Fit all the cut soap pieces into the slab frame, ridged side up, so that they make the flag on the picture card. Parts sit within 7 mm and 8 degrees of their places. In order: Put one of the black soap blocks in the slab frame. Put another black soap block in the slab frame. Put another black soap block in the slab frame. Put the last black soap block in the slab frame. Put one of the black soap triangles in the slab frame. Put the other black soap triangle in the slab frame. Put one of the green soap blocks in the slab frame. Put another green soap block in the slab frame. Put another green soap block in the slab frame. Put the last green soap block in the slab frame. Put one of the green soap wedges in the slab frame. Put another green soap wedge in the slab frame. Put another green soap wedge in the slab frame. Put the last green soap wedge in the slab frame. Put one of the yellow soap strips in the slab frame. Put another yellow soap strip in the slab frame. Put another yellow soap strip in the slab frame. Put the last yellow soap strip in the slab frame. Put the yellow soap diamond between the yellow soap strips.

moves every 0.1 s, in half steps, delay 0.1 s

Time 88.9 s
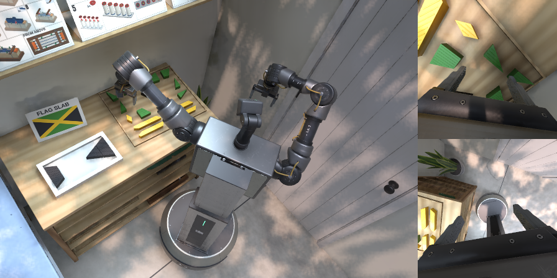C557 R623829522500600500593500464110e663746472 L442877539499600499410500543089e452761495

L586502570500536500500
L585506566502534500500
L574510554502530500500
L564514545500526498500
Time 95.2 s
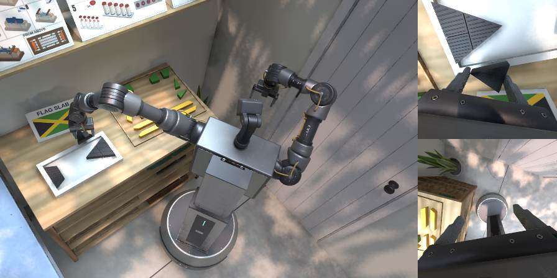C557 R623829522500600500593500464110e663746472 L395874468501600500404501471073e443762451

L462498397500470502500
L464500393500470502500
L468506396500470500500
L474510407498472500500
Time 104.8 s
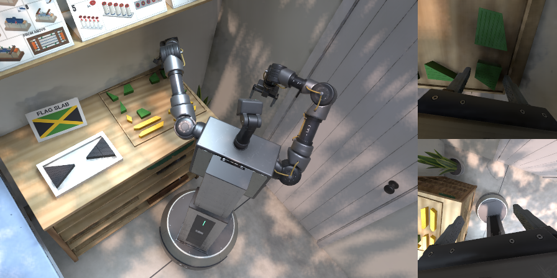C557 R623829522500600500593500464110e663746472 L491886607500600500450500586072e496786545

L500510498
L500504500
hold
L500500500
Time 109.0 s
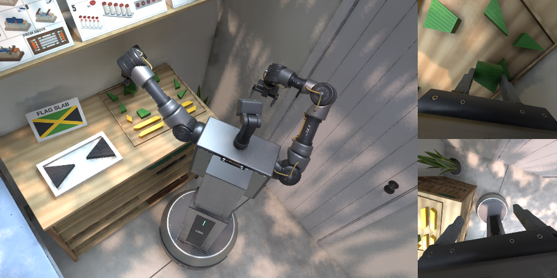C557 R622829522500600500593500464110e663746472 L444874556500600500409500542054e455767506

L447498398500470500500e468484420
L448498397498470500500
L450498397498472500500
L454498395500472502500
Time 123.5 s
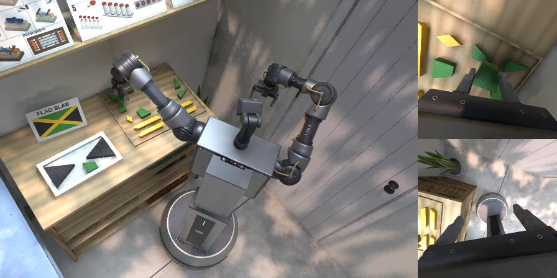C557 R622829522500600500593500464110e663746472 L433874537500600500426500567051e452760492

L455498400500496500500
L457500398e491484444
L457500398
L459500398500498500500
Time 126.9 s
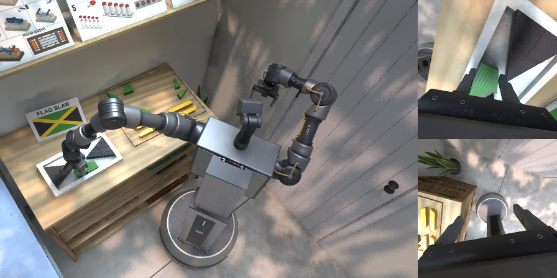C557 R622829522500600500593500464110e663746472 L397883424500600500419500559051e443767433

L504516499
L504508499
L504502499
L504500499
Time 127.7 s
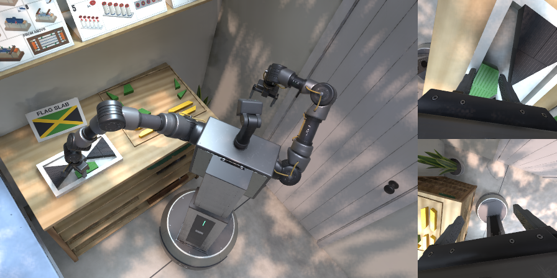C557 R623829522500600500593500464110e663746472 L398886424500600500419500559051e443768432

L500500500500500500514
L500500500500500500510
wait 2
L502494500
L502484500
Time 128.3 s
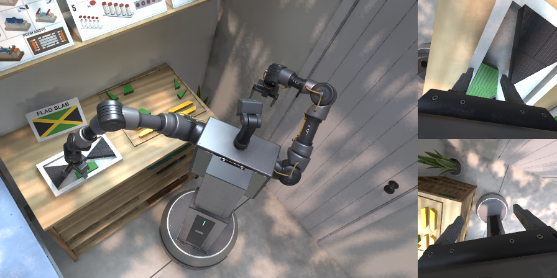C557 R623829522500600500593500464110e663746472 L398886424500600500419500559061e443768433

L500472500
L500460500
L502464500
L502480500
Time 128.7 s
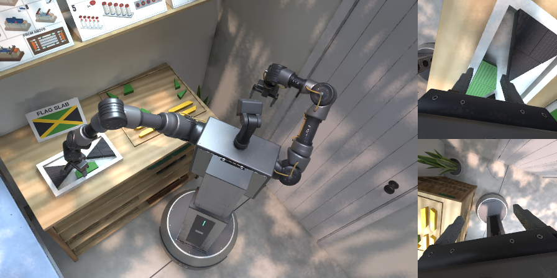C557 R622829522500600500593500464110e663746472 L398881424500600500419500559061e445764433

hold
hold
L500496514
L503492531500502500500
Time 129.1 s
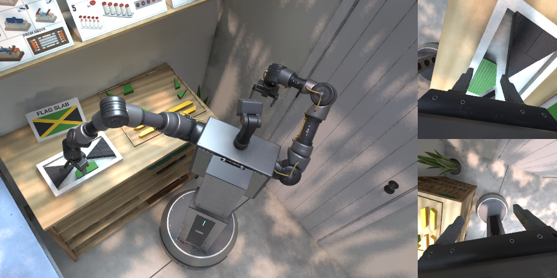C557 R623829522500600500593500464110e663746472 L398878424500600500419500559061e446763434

L506492552500504500500
L507496570500506500506
L512498591500506500500
L516500604500506500505e497484560
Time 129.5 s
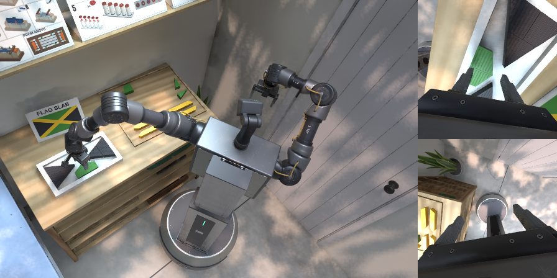C557 R623829522500600500593500464110e663746472 L399877433500600500421500561061e446760439

L521500609500506500500
L525500611502508500500
L527500610502508500500
L531498610500508498504
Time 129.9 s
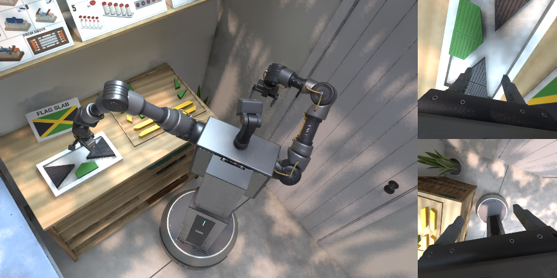C557 R623829522500600500593500464110e663746472 L403877455499600499424500565066e446757451

L532500606500508498500
L531500610500508500506
L529500610502508500500
L529500610502508500500
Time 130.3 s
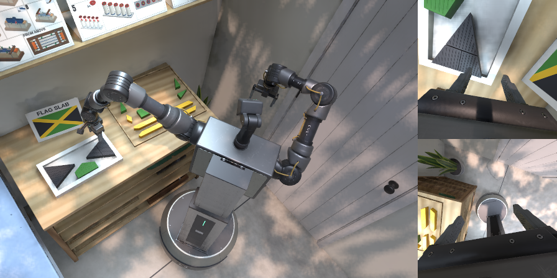C557 R622829522500600500593500464110e663746472 L410877477500600499427500569066e447756462

L529498610502508500500
L529500610500506500500e506508564
L525500609500506500500
L525500609500508500500
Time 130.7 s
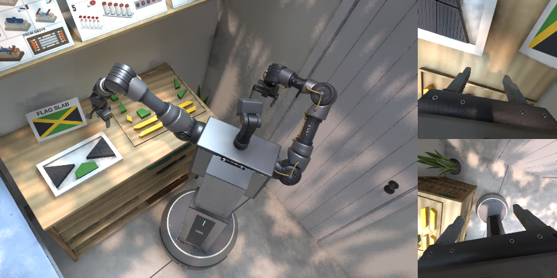C557 R623829522500600500593500464110e663746472 L416877500500600500431500572072e448757474

L525500609500508500500
L525500607500508500500
L525498609502508498500
L527498610502508498500e512522563
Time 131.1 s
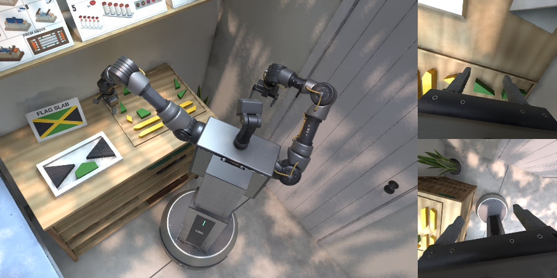C557 R623829522500600500593500464110e663746472 L421877522499600499435500576072e449760486

L533500611502506500500
L538502607500506502500
L538504603500508500500
L537506601502508500500
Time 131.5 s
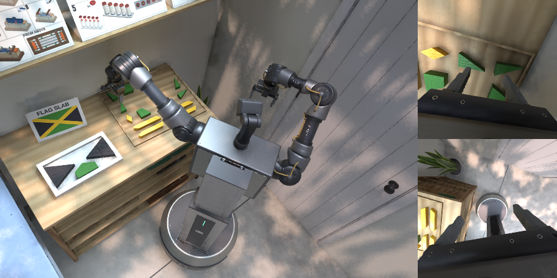C557 R623829522500600500593500464110e663746472 L428877545500600499439500579072e452765500

L537512589502506500500
L535516574502506500500
L528514555
L520510540e519514533
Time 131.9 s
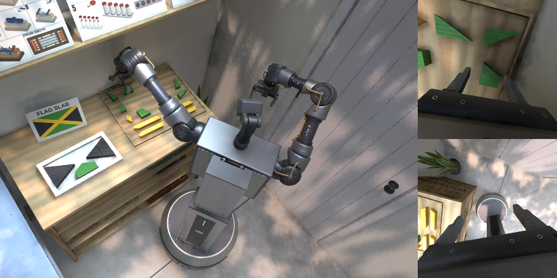C557 R623829522500600500593500464110e663746472 L435880563500600500443500582072e457772513

L511504520500502500500
L505500507
hold
hold
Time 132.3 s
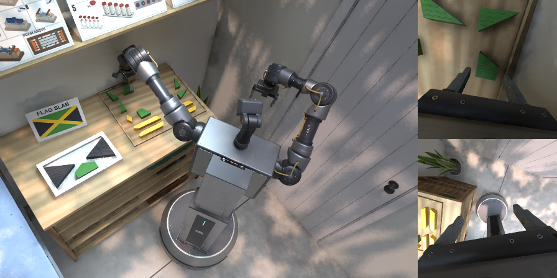C557 R623829522500600500593500464110e663746472 L438881568500600499444500583072e460773517

hold
L500508498
L498516498
L498526498
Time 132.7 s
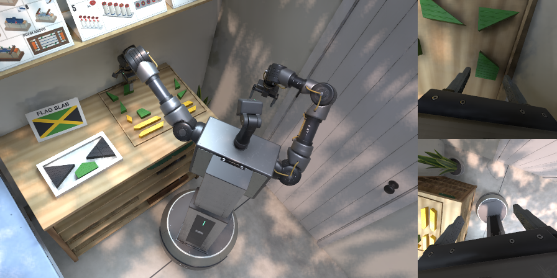C557 R623829522500600500593500464110e663746472 L438882568500600500444500583072e460774518

L500528500
L500524500
L500516500
L500510500
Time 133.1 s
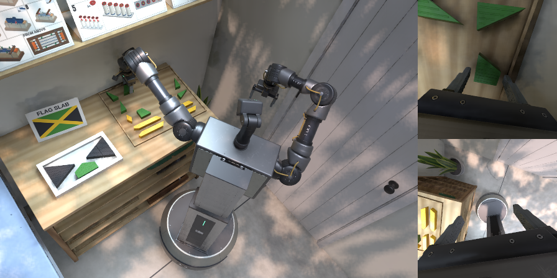C557 R622829522500600500593500464110e663746472 L438887568500600500444500583072e459778519

hold
hold
hold
L500500498500500500496
hold
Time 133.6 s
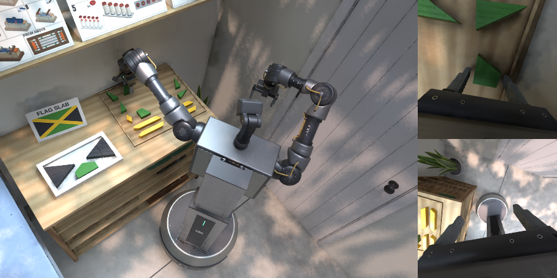C557 R623829522500600500593500464110e663746472 L438888568500600500444500583071e458778519

L500500500500500500496
L500500500500500500496
hold
L502498500500500500496
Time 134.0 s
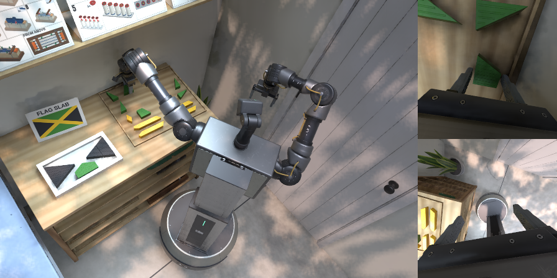C557 R623829522500600500593500464110e663746472 L438888568500600500444500583064e458778519

L502498500
L500498500500500500496
hold
L500500500500500500496
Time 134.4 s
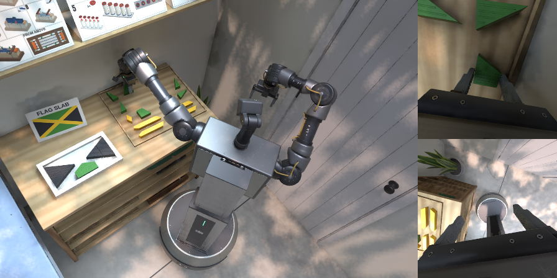C557 R623829522500600500593500464110e663746472 L438888568500600500444500583056e459778519

hold
L500500500500500500496
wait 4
L500488498
L502476498
L502458500
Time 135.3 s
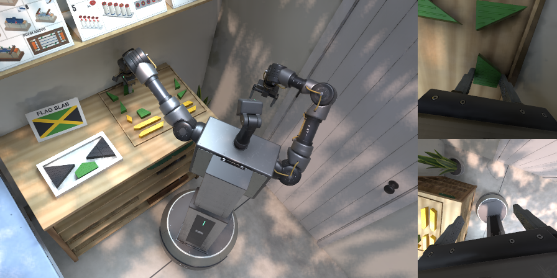C557 R623829522500600500593500464110e663746472 L438887568500600500444500583054e458778519

L501446496500498500500
L496444485500494500500
L491454470500490500500
L481472452500482500500
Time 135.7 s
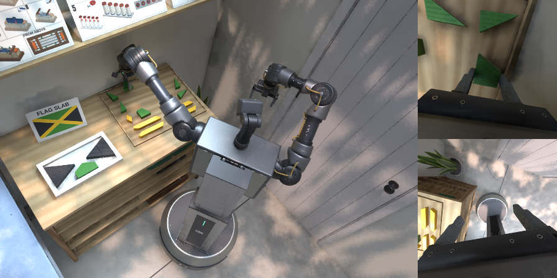C557 R623829522500600500593500464110e663746472 L437877566500600500442500581054e459770513

L476488435500476500500e478478450
L473498415500470500500
L473498403498464500500
L474498395498462500500
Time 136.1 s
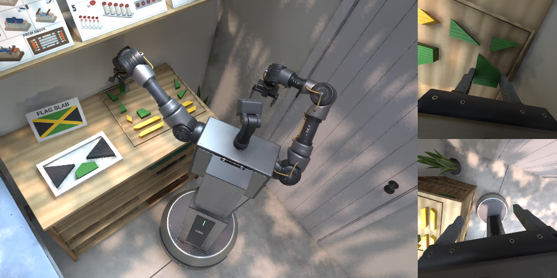C557 R622829522500600500593500464110e663746472 L432874552500600501428499569054e452765500

L475498393498462500500e474476423
L475498391500460500500
L473498390500460500500
L473500388498462500500
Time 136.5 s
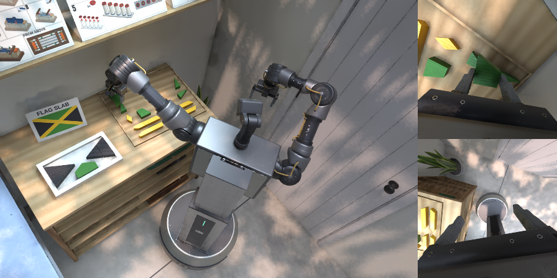C557 R623829522500600500593500464110e663746472 L427874530500600501412500547054e447761483

L469498390498462500500e495482428
L466498395500462500500
L462498397500460500500
L457498400500460500500
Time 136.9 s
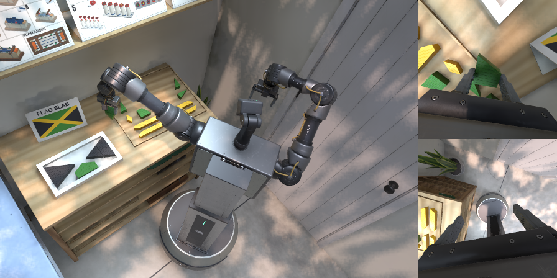C557 R623829522500600500593500464110e663746472 L420874508500600500402500521054e446758468

L451498401498462500500
L445498402498462500500
L442498406500462500500
L436498409500460502500e495510457
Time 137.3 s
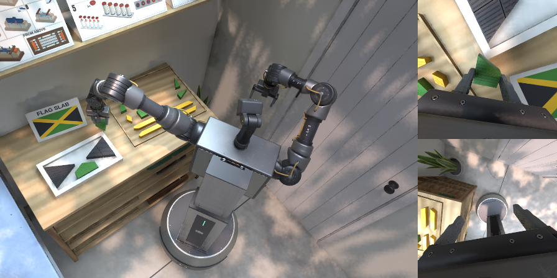C557 R623829522500600500593500464110e663746472 L411874491501600500400501497054e445759459

L436498409500460502500
L436498409498462500500
L436498407498462500500
L438502405500462500500
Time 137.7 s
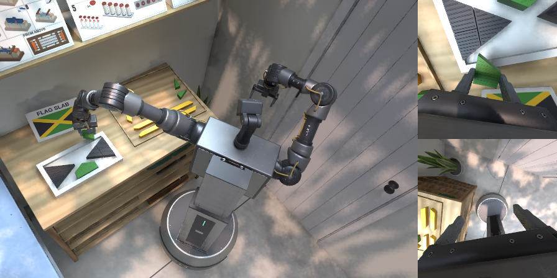C557 R623829522500600500593500464110e663746472 L396874470501600500406501466054e442763448

L444508406500462502500
L453512416500466502500
L461514429498470502500
L470512445498478500500
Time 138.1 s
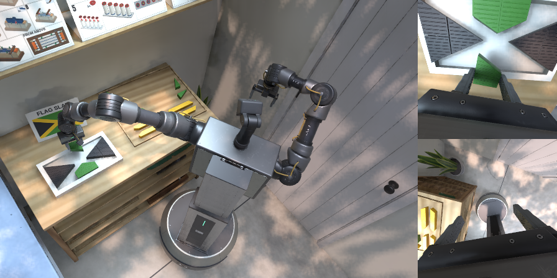C557 R622829522500600500593500464110e663746472 L385876452500600500417500444054e440770440

L480510460500484500500
L491506478
hold
hold
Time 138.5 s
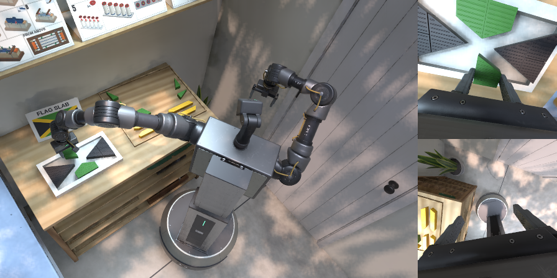C557 R622829522500600500593500464110e663746472 L381878445500600500423501436054e438773438

hold
hold
hold
L498502502
L495508503
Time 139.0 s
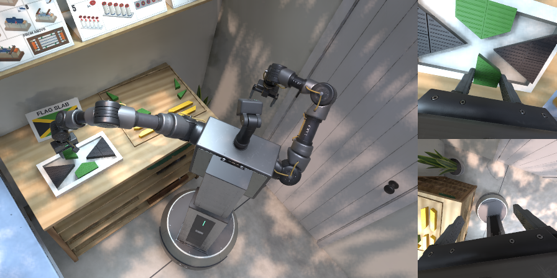C557 R622829522500600500593500464110e663746472 L381878445500600500423500436054e438773438

L495516503
L498522502
L500524502
L500524500
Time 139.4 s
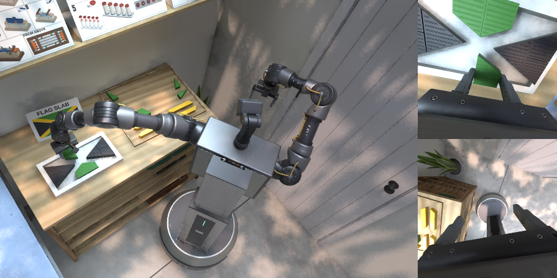C557 R622829522500600500593500464110e663746472 L380882446500600500423500436054e437776438

L500522500
L500516502
L499508504
L499502504
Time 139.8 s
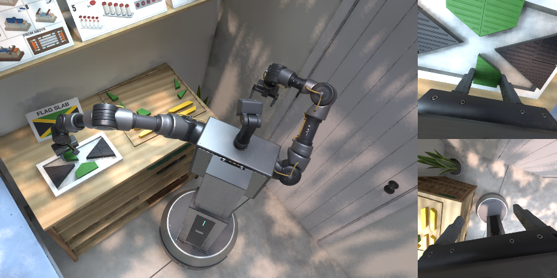C557 R622829522500600500593500464110e663746472 L380885446500600500423500436054e436779438

L501500504
hold
L499500504
hold
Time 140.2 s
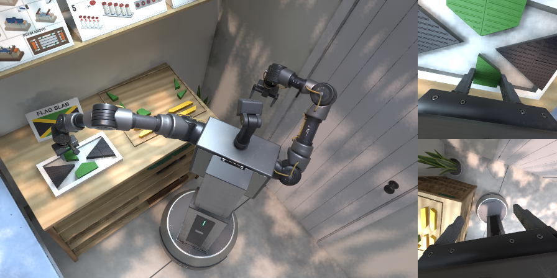C557 R623829522500600500593500464110e663746472 L380886446500600500423500436054e435779438

hold
L499498504
L501498506500500500514
L501500506500500500510
L499500504
hold
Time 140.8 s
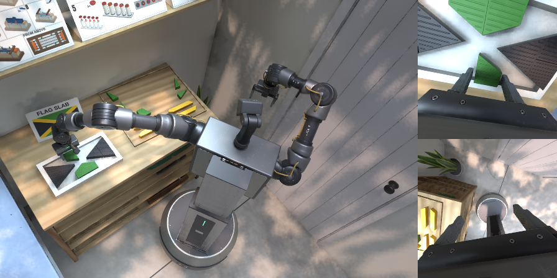C557 R623829522500600500593500464110e663746472 L381886447501600499423500436068e435779439

hold
hold
L500498500
L502488500
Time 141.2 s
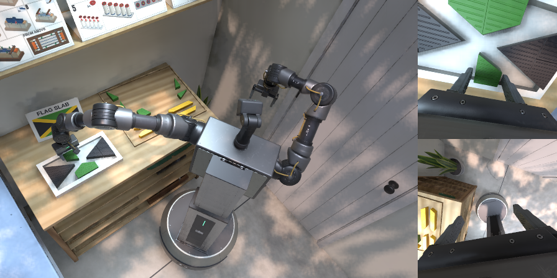C557 R623829522500600500593500464110e663746472 L380886447501600500423500436064e435779439

L502478500
L500464498
L500460500
L500470500
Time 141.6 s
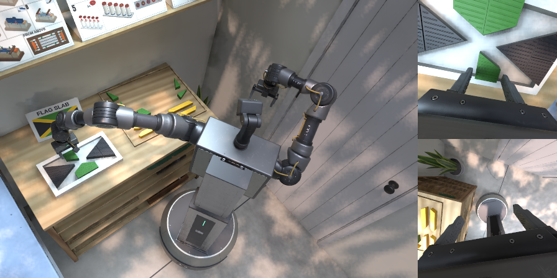C557 R623829522500600500593500464110e663746472 L380881447500600500423500436064e437776439

hold
hold
hold
L503496507500506500500e503490509
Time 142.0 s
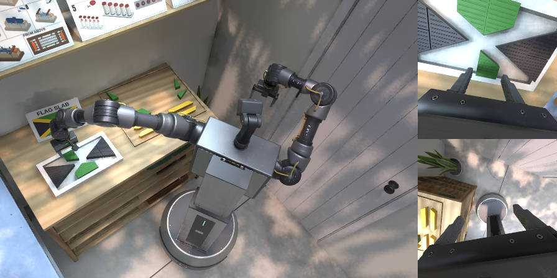C557 R622829522500600500593500464110e663746472 L380878447501600500423500436064e438774439

L508492513500512500500
L510492524500518500500
L511496532502524500500
L515498543502530500500
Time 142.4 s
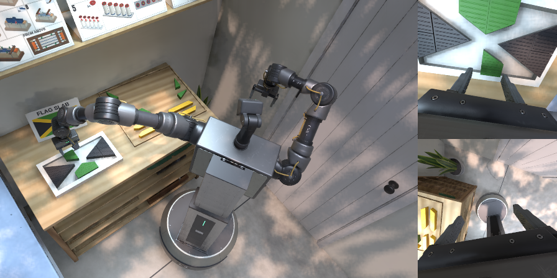C557 R623829522500600500593500464110e663746472 L382877451500600500416500446064e438771442

L521500548500536500500
L522500550500538500500
L524500550500540500500
L527500549500540500500
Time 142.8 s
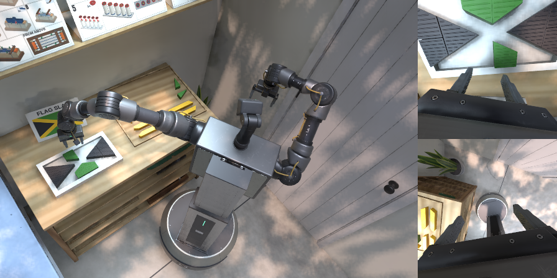C557 R623829522500600500593500464110e663746472 L386877460500600500406500466064e439769446

L527502549500540500504
L527500549500538500500
L527500547500538500500
L529498547500538500500
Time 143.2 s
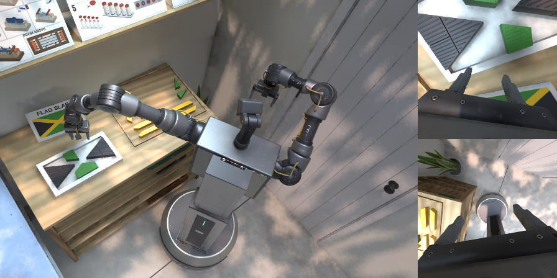C557 R622829522500600500593500464110e663746472 L391877470500600499400500493068e440766452

L529500545502540500500e509484534
L531498545502540500500
L531498545500540500500
L531498545500538500503
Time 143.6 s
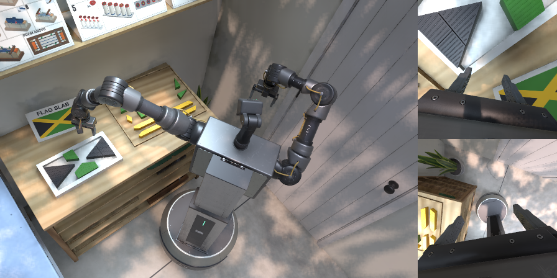C557 R623829522500600500593500464110e663746472 L397877479500600500402500521068e442762459

L534500544500538498500
L534500544500538498500
L536500542500540500496
L538500542500540500500
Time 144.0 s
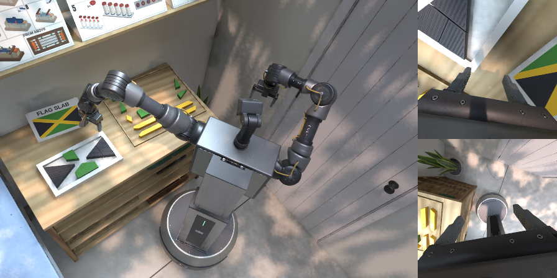C557 R623829522500600500593500464110e663746472 L404877488500600500412500547071e444760465

L540498541500538500500
L538498540500538500500
L538498540500540500500
L538498539502540500500
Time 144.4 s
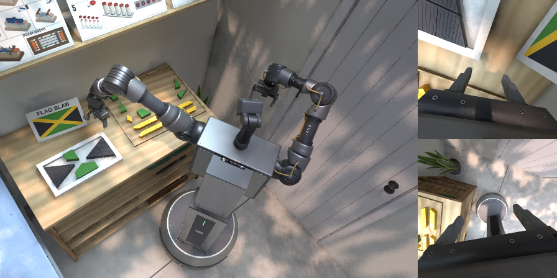C557 R623829522500600500593500464110e663746472 L412877497500600499428500570067e446758471

L542500539502538498500
L543500537500538500500
L543500537500540500500
L543500535500540500500
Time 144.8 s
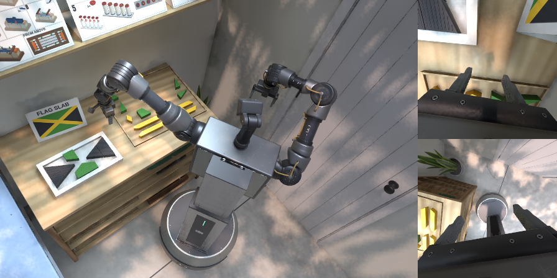C557 R623829522500600500593500464110e663746472 L421877504500600500450500587067e449756476

L543500533500538500500
L544498531500538500500
L546498532500540498500e518492527
L546500532500540500500
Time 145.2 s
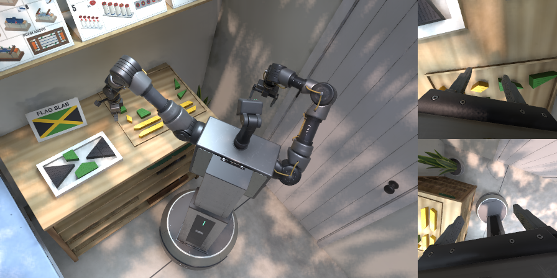C557 R622829522500600500593500464110e663746472 L429877511499600500476500597067e452754481

L548500530500538500500
L548500530500538500500
L548502528500538498500
L549502526500540498500
